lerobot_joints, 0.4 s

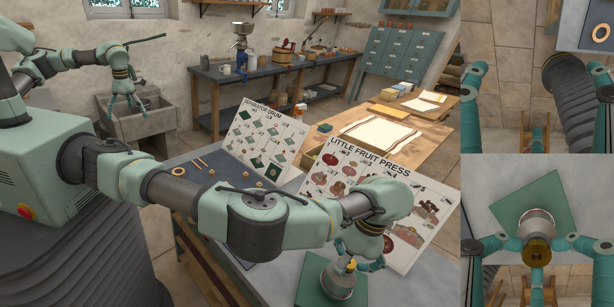R joints 72 109 -82 60 -112 102 -105, 120 -803 1000, 0 -1 -100, -91 -42 0, 41, tips 0 -28 132, 25 14 133, -24 14 132. L joints 106 25 -89 93 -115 119 -61, 496 90 1125, 0 0 -100, 0 -100 0, 142, tips 0 82 147, 71 -41 147, -71 -41 147. Torso joints 401. Base. Camera -293 -593 1550, 81 22 -55, 28 -96 4
{"right_j1.pos": 71.6, "right_j2.pos": 109.1, "right_j3.pos": -81.7, "right_j4.pos": 60.5, "right_j5.pos": -112.1, "right_j6.pos": 101.8, "right_j7.pos": -105.2, "right_grip.pos": 29, "right_thumb_x.pos": 0.0, "right_thumb_y.pos": -28.3, "right_thumb_z.pos": 132.2, "right_index_x.pos": 24.9, "right_index_y.pos": 14.1, "right_index_z.pos": 132.6, "right_middle_x.pos": -24.3, "right_middle_y.pos": 13.7, "right_middle_z.pos": 132.3, "left_j1.pos": 106.4, "left_j2.pos": 24.6, "left_j3.pos": -89.2, "left_j4.pos": 93.4, "left_j5.pos": -115.0, "left_j6.pos": 119.1, "left_j7.pos": -60.5, "left_grip.pos": 100, "left_thumb_x.pos": 0.0, "left_thumb_y.pos": 82.0, "left_thumb_z.pos": 146.6, "left_index_x.pos": 71.1, "left_index_y.pos": -41.0, "left_index_z.pos": 146.5, "left_middle_x.pos": -71.1, "left_middle_y.pos": -41.0, "left_middle_z.pos": 146.5, "t1.pos": 400.8, "forward.pos": 0.0, "left.pos": 0.0, "turn_left.pos": 0.0}

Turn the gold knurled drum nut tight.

{"right_j1.pos": 66.7, "right_j2.pos": 109.1, "right_j3.pos": -80.5, "right_j4.pos": 59.7, "right_j5.pos": -107.4, "right_j6.pos": 99.3, "right_j7.pos": -161.2, "right_grip.pos": 29, "right_thumb_x.pos": 0.0, "right_thumb_y.pos": -28.5, "right_thumb_z.pos": 132.2, "right_index_x.pos": 24.5, "right_index_y.pos": 13.7, "right_index_z.pos": 132.4, "right_middle_x.pos": -24.4, "right_middle_y.pos": 13.4, "right_middle_z.pos": 132.2, "left_j1.pos": 106.4, "left_j2.pos": 24.6, "left_j3.pos": -89.2, "left_j4.pos": 93.4, "left_j5.pos": -115.0, "left_j6.pos": 119.1, "left_j7.pos": -60.6, "left_grip.pos": 100, "left_thumb_x.pos": 0.0, "left_thumb_y.pos": 82.0, "left_thumb_z.pos": 146.6, "left_index_x.pos": 71.1, "left_index_y.pos": -41.1, "left_index_z.pos": 146.5, "left_middle_x.pos": -71.1, "left_middle_y.pos": -41.0, "left_middle_z.pos": 146.5, "t1.pos": 400.5, "forward.pos": -0.1, "left.pos": -0.1, "turn_left.pos": 0.0}
